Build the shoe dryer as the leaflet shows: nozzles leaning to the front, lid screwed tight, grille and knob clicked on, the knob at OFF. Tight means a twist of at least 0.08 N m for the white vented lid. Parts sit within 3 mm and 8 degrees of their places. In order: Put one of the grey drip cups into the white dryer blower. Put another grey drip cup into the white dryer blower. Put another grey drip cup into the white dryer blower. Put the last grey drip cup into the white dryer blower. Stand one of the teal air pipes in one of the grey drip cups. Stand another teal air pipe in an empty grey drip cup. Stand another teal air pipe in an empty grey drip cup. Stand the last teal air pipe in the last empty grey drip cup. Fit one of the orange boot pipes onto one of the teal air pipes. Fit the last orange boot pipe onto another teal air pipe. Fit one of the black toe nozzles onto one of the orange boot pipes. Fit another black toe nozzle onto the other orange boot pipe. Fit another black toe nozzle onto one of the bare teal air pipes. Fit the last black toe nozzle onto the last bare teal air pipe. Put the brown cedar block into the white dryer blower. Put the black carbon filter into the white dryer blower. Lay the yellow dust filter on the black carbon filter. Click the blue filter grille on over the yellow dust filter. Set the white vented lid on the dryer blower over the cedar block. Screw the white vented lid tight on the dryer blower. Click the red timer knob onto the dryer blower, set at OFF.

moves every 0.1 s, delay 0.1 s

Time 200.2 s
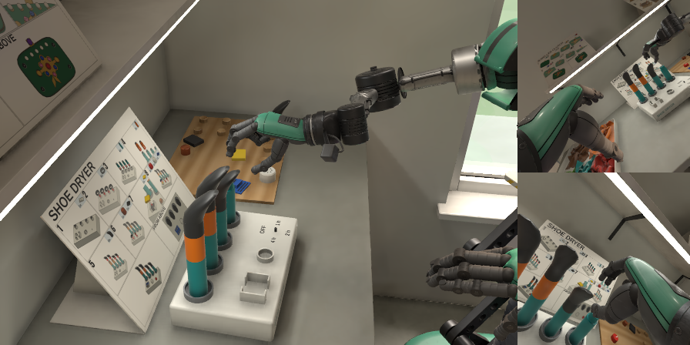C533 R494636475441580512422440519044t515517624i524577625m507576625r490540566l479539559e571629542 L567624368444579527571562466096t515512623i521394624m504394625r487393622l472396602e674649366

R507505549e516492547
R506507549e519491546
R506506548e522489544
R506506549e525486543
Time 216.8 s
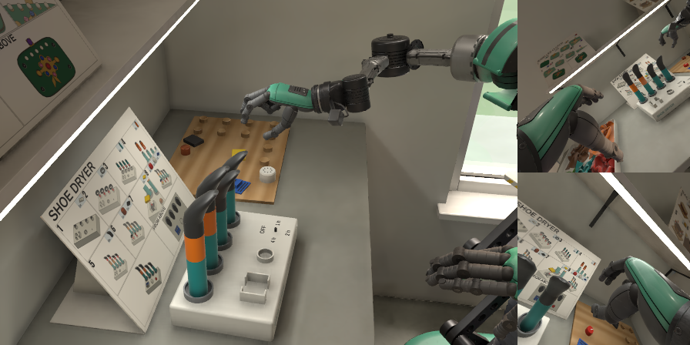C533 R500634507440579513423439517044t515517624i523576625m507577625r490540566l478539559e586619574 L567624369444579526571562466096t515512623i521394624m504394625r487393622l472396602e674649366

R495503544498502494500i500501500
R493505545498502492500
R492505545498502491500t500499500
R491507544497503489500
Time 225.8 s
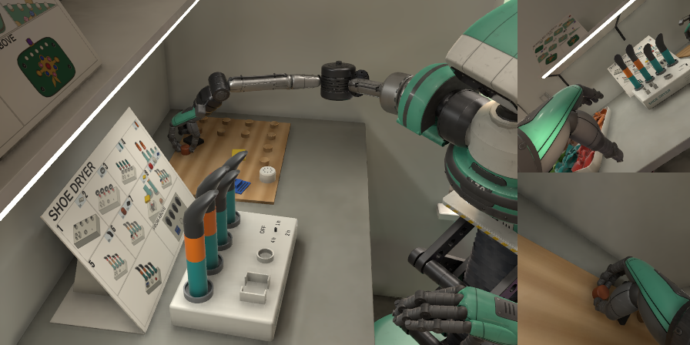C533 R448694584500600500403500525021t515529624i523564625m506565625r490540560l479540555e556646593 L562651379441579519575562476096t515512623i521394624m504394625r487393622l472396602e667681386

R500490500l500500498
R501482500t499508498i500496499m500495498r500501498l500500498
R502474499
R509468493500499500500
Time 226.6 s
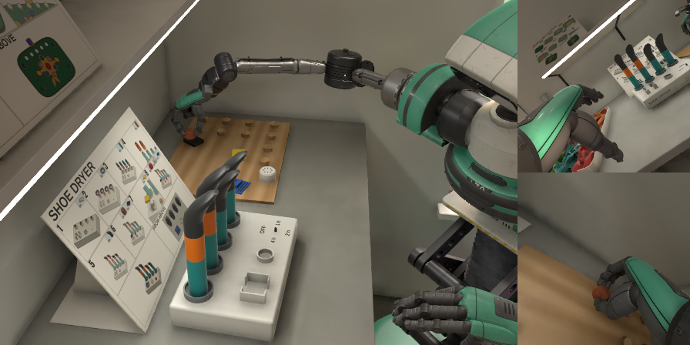C533 R454678578499600500403499522021t514528624i524564625m507565625r490542556l479541551e560636598 L562651379441579519575562476096t515512623i521394624m504394625r487393622l472396602e667681386

R538496467499495500500t501512498
R538496468499495500500t501512497i499495499
R537494468499495500500
R537494467499495499500m500492497
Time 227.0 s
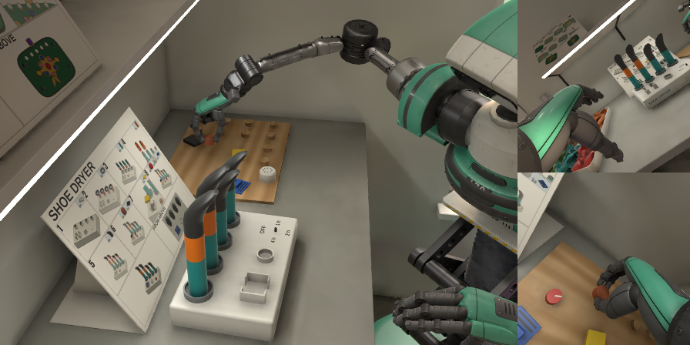C533 R469675564498600500401498515021t515529624i523564625m506565625r490543556l478542551e570619602 L562651379441579519575562476096t515512623i521394624m504394625r487393622l472396602e667681386

R537494467500495499500
R536495468500495500500
R536495468499494500500
R536494468499494500500
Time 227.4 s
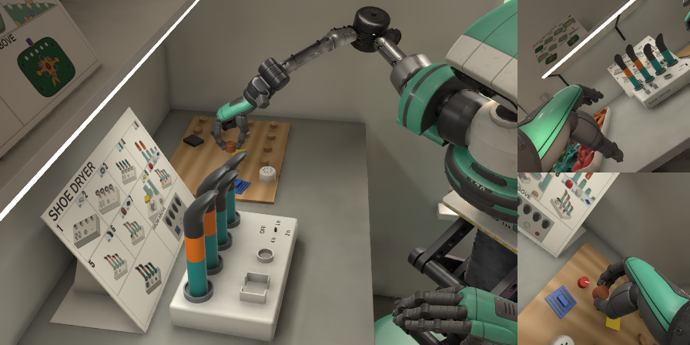C533 R484673551498600501400498508021t515529624i523564625m506565625r490543556l478542551e576612602 L562651379441579519575562476096t515512623i521394624m504394625r487393622l472396602e667681386

R536493468500495500500
R536493467500495500500
R535494465500495500500e498504501
R533495463500495499500e489511500
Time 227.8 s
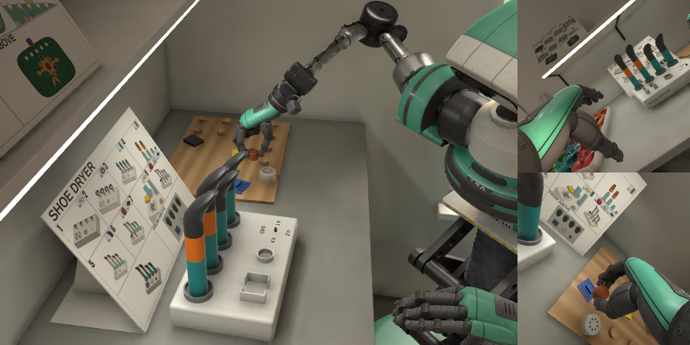C533 R499670537497600500400497500021t515529624i523564625m506565625r490543556l478542551e579609603 L562651379441579519575562476096t515512623i521394624m504394625r487393622l472396602e667681386

R529496461500495499500e479519498
R521497465
R514499470499498500500
R511500473499497500500
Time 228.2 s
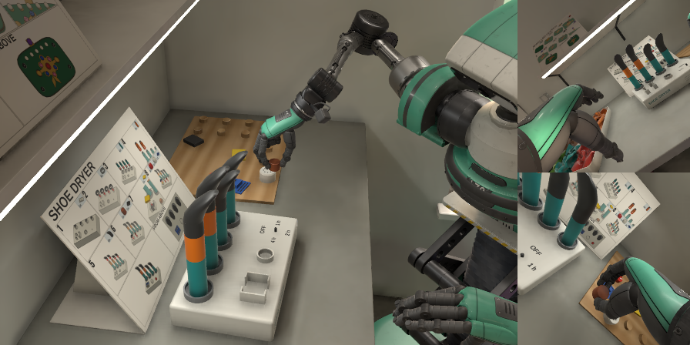C533 R511668521497600501400497494021t515529624i523564625m506565625r490543556l478542551e572616602 L562651379441579519575562476096t515512623i521394624m504394625r487393622l472396602e667681386

R508499477e462580483
R504500482e464595472
R502501484e473572467
R502501483e480540470
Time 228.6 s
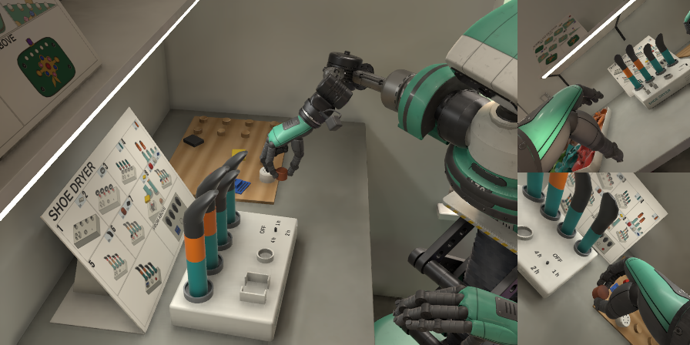C533 R515668511497600499400497492021t515529624i523564625m506565625r490543556l478542551e557645595 L562651379441579519575562476096t515512623i521394624m504394625r487393622l472396602e667681386

R502499482e484520475
R502500481500499500500e486510478
R499501472e481506472
R496503461500499500500e475502463
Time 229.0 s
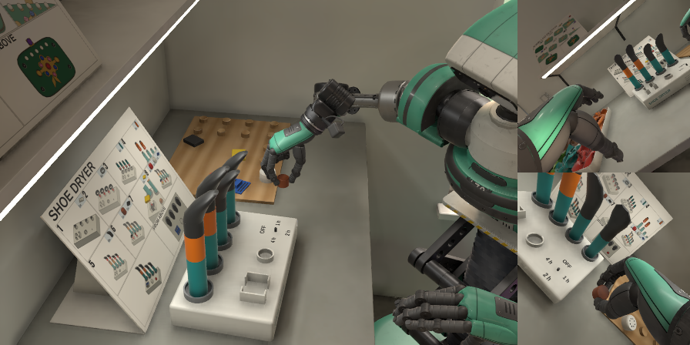C533 R515668504497600500400497491021t515529624i523564625m506565625r490543556l478542551e550656584 L562651379441579518575562476096t515512623i521394624m504394625r487393622l472396602e667681386

R493503454e474500457
R492503453e477496457
R492503453e482498455
R492503452e486501453
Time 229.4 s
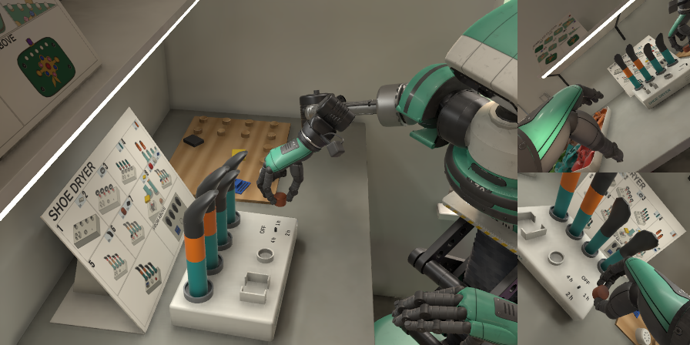C533 R512670486497600500400497491021t515529624i523564625m506565625r490543556l478542551e539656567 L562651379441579519575562476096t515512623i521394624m504394625r487393622l472396602e667681386

R492503453
R493504457
R492506465
R492509473
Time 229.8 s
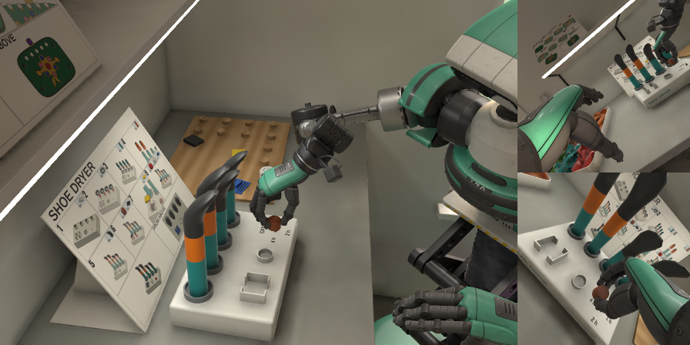C533 R509671467497600500400497491021t515529624i523564625m506565625r490543556l478542551e534657548 L562651379441579519575562476096t515512623i521394624m504394625r487393622l472396602e667681386

R492513484
R492516494
R494514500
R497508501
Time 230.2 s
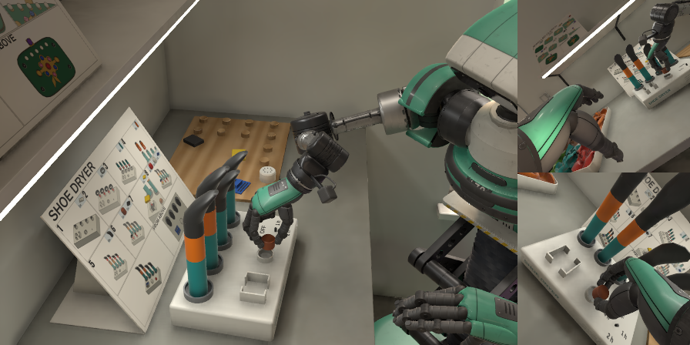C533 R505676459497600500400497491021t515529624i523564625m506565625r490543556l478542551e534659542 L562651379441579519575562476096t515512623i521394624m504394625r487393622l472396602e667681386

R499503500
hold
R500500501
hold
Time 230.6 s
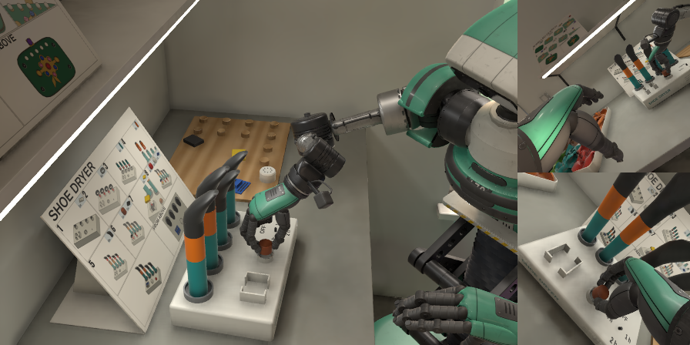C533 R504678459497600500400497491021t515529624i523564625m506565625r490543556l478542551e535660542 L562651379441579519575562476096t515512623i521394624m504394625r487393622l472396602e667681386

hold
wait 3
R500500501
hold
hold
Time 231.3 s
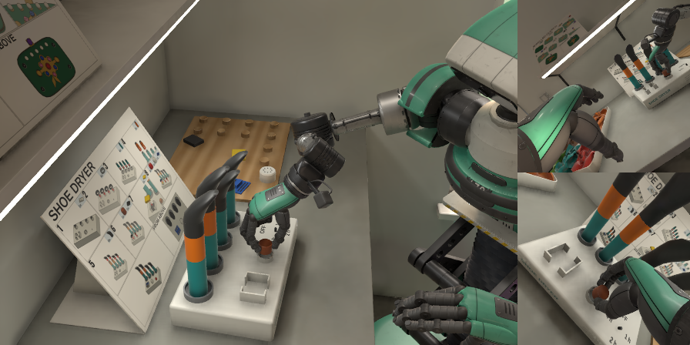C533 R504678459497600500400497491021t515529624i523564625m506565625r490543556l478542551e535660543 L562651379441579519575562476096t515512623i521394624m504394625r487393622l472396602e667681386

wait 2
R500499498501500500500
R501500497
hold
R500501500
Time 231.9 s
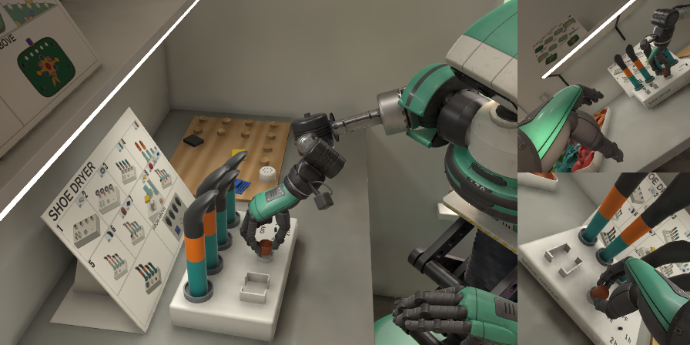C533 R504679459497600500400497490021t515529624i523564625m506565625r490543556l478542551e534660542 L562651379441579519575562476096t515512623i521394624m504394625r487393622l472396602e667681386

R500502500
R500503500
R500503500
R500503500
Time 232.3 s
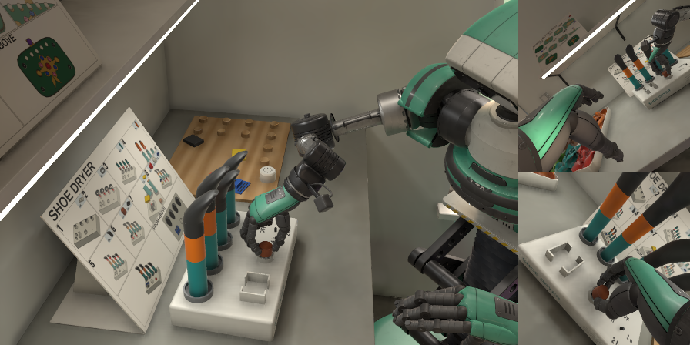C533 R504680458497600500400497490021t515529624i523564625m506565625r490543556l478542551e535660542 L562651379441579519575562476096t515512623i521394624m504394625r487393622l472396602e667681386

R500503500
R500503500
R500502500
R500501501
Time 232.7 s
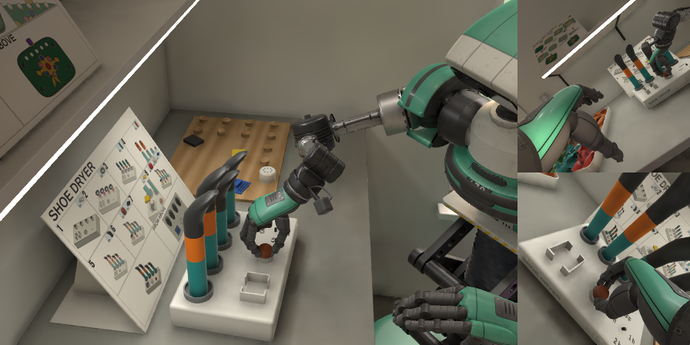C533 R504681458497600500400497491021t515529624i523564625m506565625r490543556l478542551e535661542 L562651379441579519575562476096t515512623i521394624m504394625r487393622l472396602e667681386

hold
R500500500
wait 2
Rt500506499i500497499m500496499
Rt500501500i500499500m500499500
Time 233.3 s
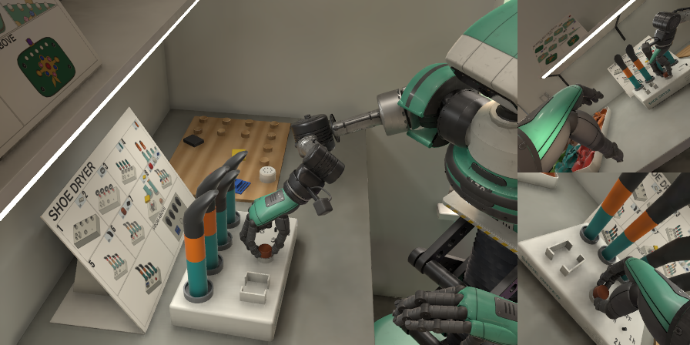C533 R504681459497600500400497491021t515529624i523564625m506565625r490543556l478542551e535661542 L562651379441579519575562476096t515512623i521394624m504394625r487393622l472396602e667681386

Rt500499500i500501500m500501500
Rt500499500i500502500m500502500
Rt500499500i500503500m500503500
Rt500498500i500503500m500503500
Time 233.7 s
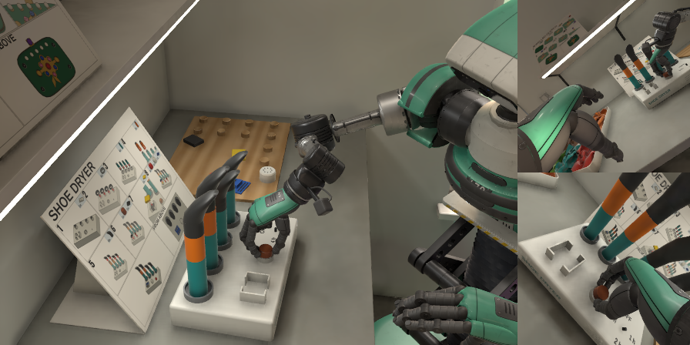C533 R504681459497600500400497491024t514526625i523565625m506566625r490543556l478542551e535661542 L562651379441579519575562476096t515512623i521394624m504394625r487393622l472396602e667681386

Rt500492499i500508500m500509500r500498502l500499501
Rt501492500i500509500r500498506l501498505
Rr500500505l500498504
Rr500499503l501498504
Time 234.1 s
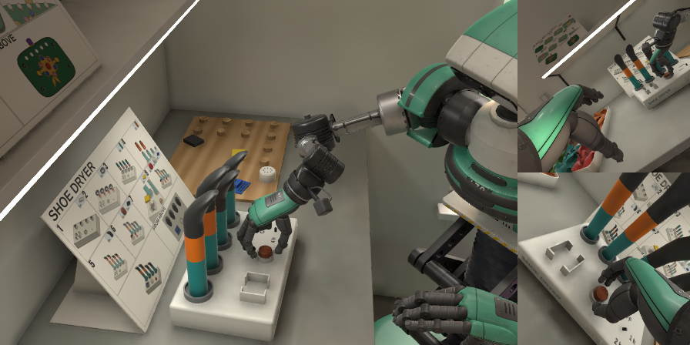C533 R504681459497600500400497491040t515520624i523573625m506575625r490541560l478540554e535661542 L562651379441579519575562476096t515512623i521394624m504394625r487393622l472396602e667681386

Rr500500502l500499504
Rr500500502l501499504
Rr500500502l500500503
Rr500500502
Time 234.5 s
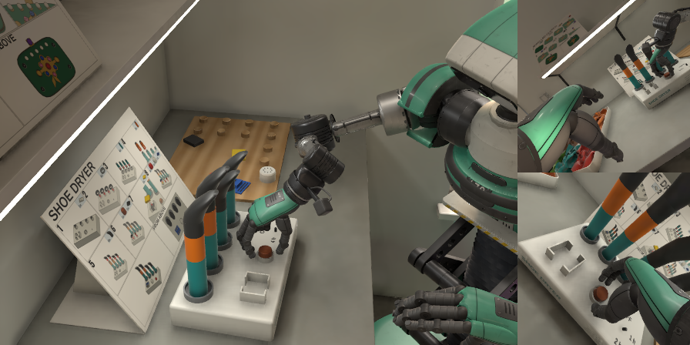C533 R504681459497600500400497491043t515518625i523575625m506576625r490541563l479539559e535661542 L562651379441579519575562476096t515512623i521394624m504394625r487393622l472396602e667681386

Rr500500502
Rr500500502
hold
R501498500
R502494500
R502487501
R502478502
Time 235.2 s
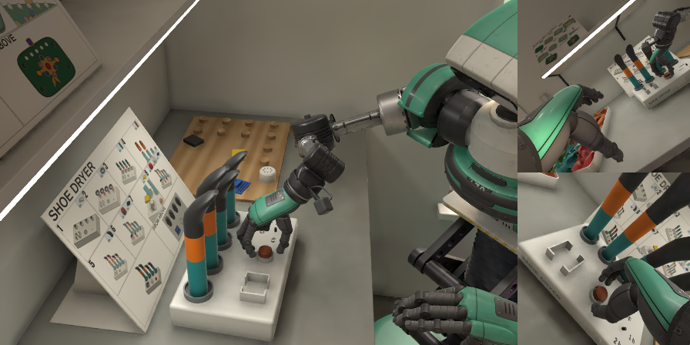C533 R505680459497600500400497491043t515518625i523575625m506576625r490541565l478539559e535661542 L562651379441579519575562476096t515512623i521394624m504394625r487393622l472396602e667681386

R503475510e496488504
R507480525500499499500e498490520
R510487538500498499500
R512494545500498499500
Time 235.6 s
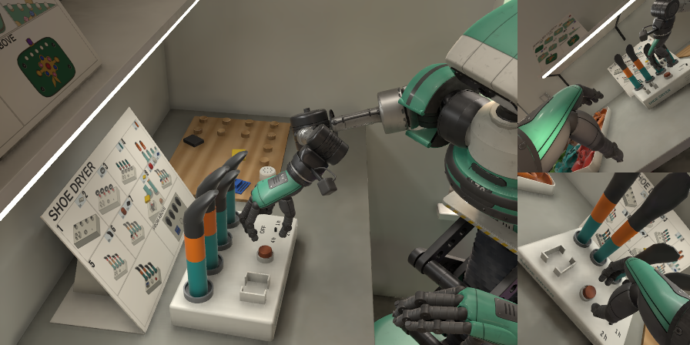C533 R506672463497600500401497490043t515518625i523575625m506576625r490541565l478539559e534657545 L562651379441579519575562476096t515512623i521394624m504394625r487393622l472396602e667681386

R511497547500498499500
R510497548
R509497548501498499500
R509497547501498498500
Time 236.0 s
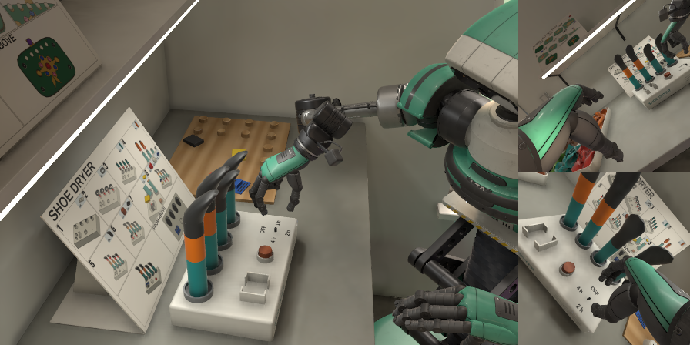C533 R511670482498600499401498487043t515518625i523575625m506576625r490541565l478539559e538656564 L562651379441579519575562476096t515512623i521394624m504394625r487393622l472396602e667681386

R507498547501497498500i500501500
R504498547500497499500
R501498547501496500500t500498500i500502500m500502500
R497499547501495500500
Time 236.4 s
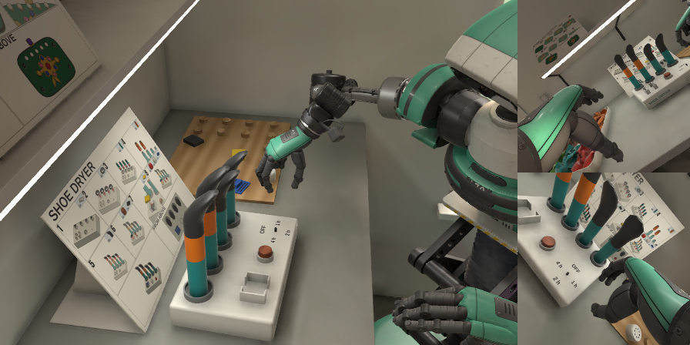C533 R514669502499600500401499483043t515518625i523576625m506576625r490541565l478539559e550647588 L562651379441579519575562476096t515512623i521394624m504394625r487393622l472396602e667681386

R492500546501495500500t500496500i500503500m500504500e560433539
R487499546501494500500e558445525
R483500545501493500500t500496500i500504500m500504500
R479501543502493501500t500496500i500504500m500503500
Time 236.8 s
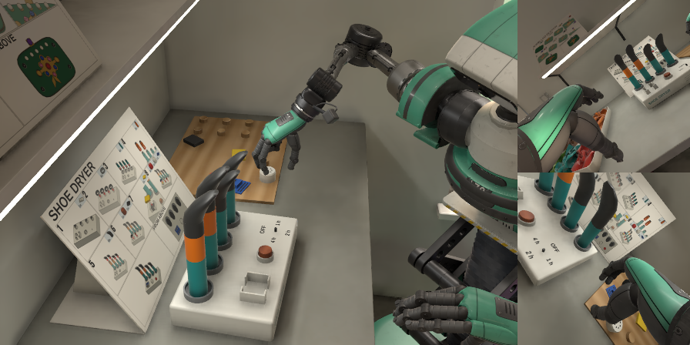C533 R512669521499600502403499476049t515515625i523579625m506579625r490541565l478539559e574621604 L562651379441579519575562476096t515512623i521394624m504394625r487393622l472396602e667681386

R477503541502492501500t500496500i500504500m500503500
R474504540502492501500t500496500i500504500m500504500
R472505540502492501500t500496500i500503500m500504500
R471505539502491502500t500495500i500505500m500505500
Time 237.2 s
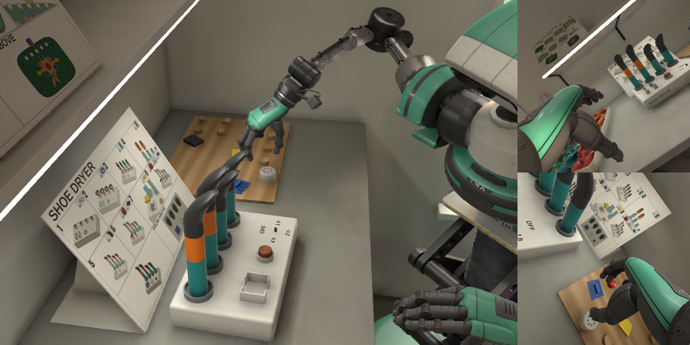C533 R502670539497600504406499465058t515510625i524583625m506583625r490541565l478539559e586614606 L562651379441579519575562476096t515512623i521394624m504394625r487393622l472396602e667681386

R470504539502491502500m500504500
R472504538503491502500t500494500i500506500m500506500
R472505538503491502500
R471505538503491502500t500494500i500506500m500506500
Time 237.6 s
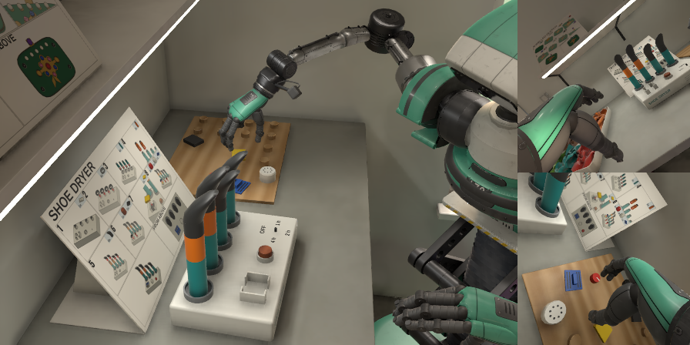C533 R490672556495600507412499453069t515505625i524589625m506589625r490541565l478539559e586615607 L562651379441579519575562476096t515512623i521394624m504394625r487393622l472396602e667681386

R470504538503491502500
R471505537503491501500t500494500i500505500m500505500
R472505537502492501500i500504500m500504500
R472503537502492502500t500495500i500505500m500506500
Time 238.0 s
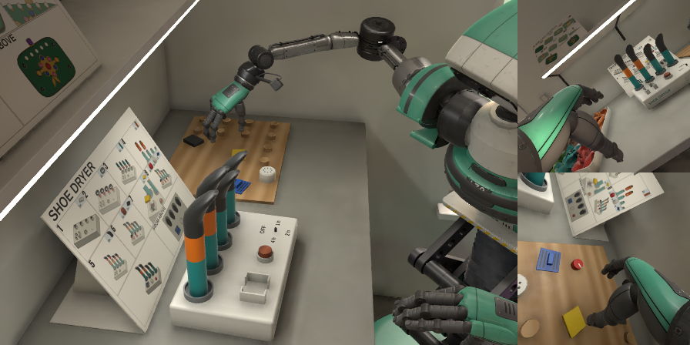C533 R478674572492599509419499442082t515498625i524595625m506595625r490541565l478539559e580621607 L562651379441579519575562476096t515512623i521394624m504394625r487393622l472396602e667681386

R472503537503491502500t500496500i500504500m500505500
R472503537503491502500t500495499i500505500m500506500
R472504535503492502500t500496499i500504499
R473504533503493502500t500496499i500504499m500504500
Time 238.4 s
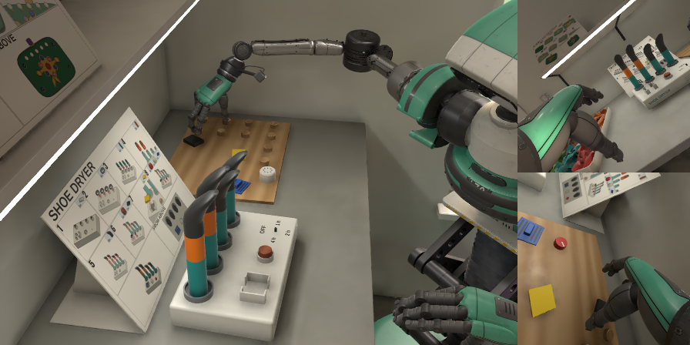C533 R466676588489599511427499432095t515492624i524602625m506602625r490541565l478539559e570629604 L562651379441579519575562476096t515512623i521394624m504394625r487393622l472396602e667681386

R476507526502494501500m500503500
R479511516502497501500t500498499
R483512508
R489509504
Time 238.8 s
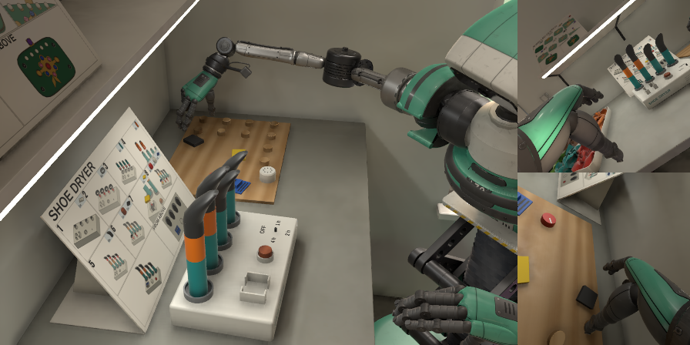C533 R456679599486598512433500426096t515489623i524606624m506606625r490541565l478539559e557638595 L562651379441579519575562476096t515512623i521394624m504394625r487393622l472396602e667681386

R494505503501500500500
R497502502
R499500500
hold
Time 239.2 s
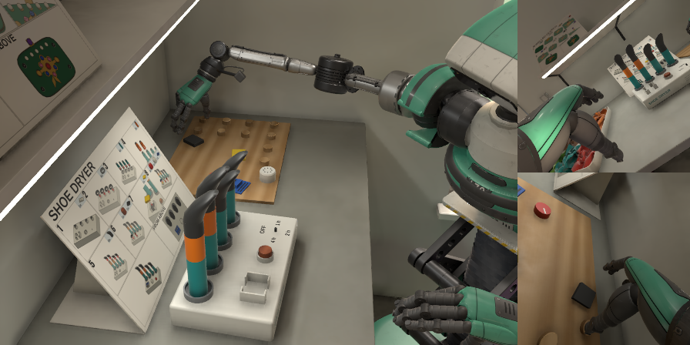C533 R452682600486598512433500426096t515488623i524606624m506606625r490541565l478539559e552640590 L562651379441579519575562476096t515512623i521394624m504394625r487393622l472396602e667681386

hold
hold
hold
Ri498500500m499491500
Ri495500500m498465493
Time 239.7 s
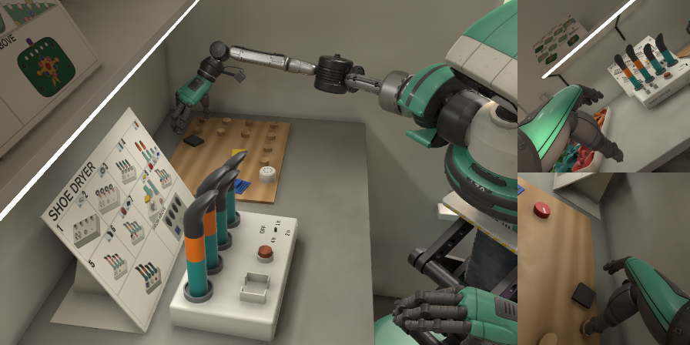C533 R452682600486598513433500426096t515488623i524606624m506606625r490541565l478539559e552640590 L562651379441579519575562476096t515512623i521394624m504394625r487393622l472396602e667681386

Ri493500499m499445471
Ri494500499m501451454
hold
Rm501492480
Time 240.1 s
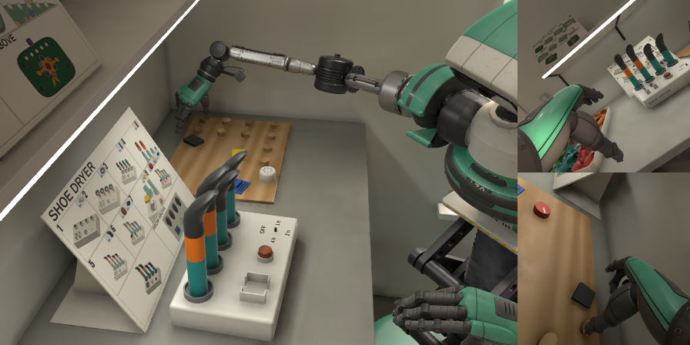C533 R452682600486598513433500426073t515488623i516605624m505547589r490541565l478539559e552640590 L562651379441579519575562476096t515512623i521394624m504394625r487393622l472396602e667681386

Ri499500500m500498493
Rm500499495
hold
hold
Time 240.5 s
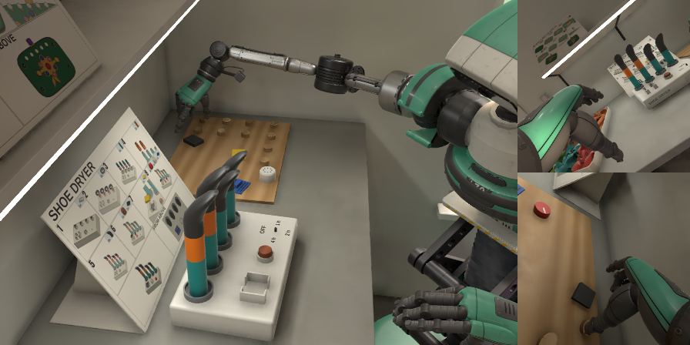C533 R452682600486598513433500426072t515488623i515606623m506543576r490541565l478539559e552640590 L562651379441579519575562476096t515512623i521394624m504394625r487393622l472396602e667681386

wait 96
R500501500t500503502i500496502
R500503501
R500505501t501508502i500491502
R500506500t500507501
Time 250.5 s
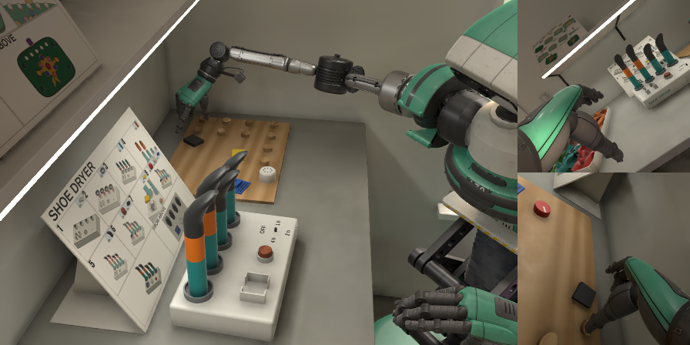C533 R452683600486598513433500426068t515490624i515602625m506543575r490541565l478539559e552640590 L562651379441579519575562476096t515512623i521394624m504394625r487393622l472396602e667681386

R501506500i500495500
R501505501t500502500i500497500
R500505501
R500506501t500504499i500496500
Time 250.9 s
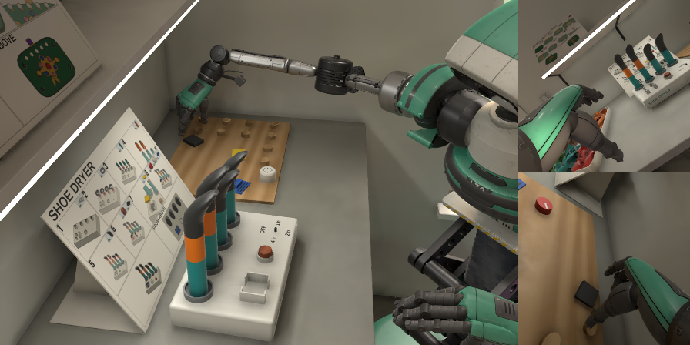C533 R453685601486598513433500426057t515497626i515595626m506543575r490541565l478539559e552640591 L562651379441579519575562476096t515512623i521394624m504394625r487393622l472396602e667681386

R500506500t500508499i500496500
R500505500t500510500i500496500
R500505500t500504500i500496500
R500506500t500504500i500496500
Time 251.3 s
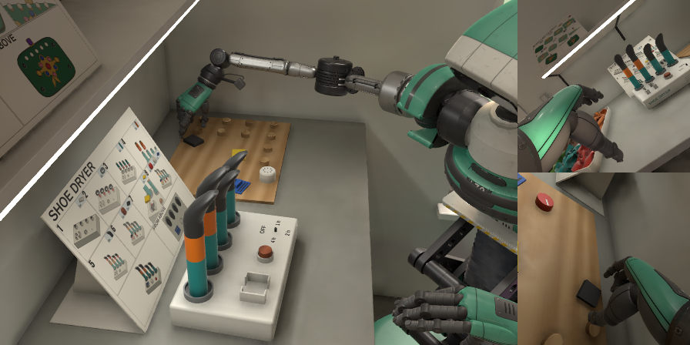C533 R452688601486598513433500426046t515505625i515590626m506543575r490541565l478539559e552641590 L562651379441579519575562476096t515512623i521394624m504394625r487393622l472396602e667681386

R500507500t500503500i500496500
R500506500i500496500
R500505500t500503500i500496500
R500505500t500503500i500496500
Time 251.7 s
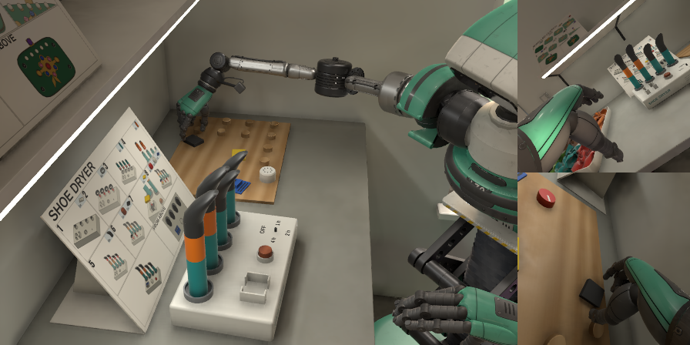C533 R452690601486598513433500426041t515508625i515585626m506543575r490541565l478539559e552642590 L562651379441579519575562476096t515512623i521394624m504394625r487393622l472396602e667681386

R500506500t500503500
R500506500i500497500m500500499
R500505500t500507499i500492499m500500497r500500498l501500498
R500504500t500501500i500498500m500501500r500500501l501500500
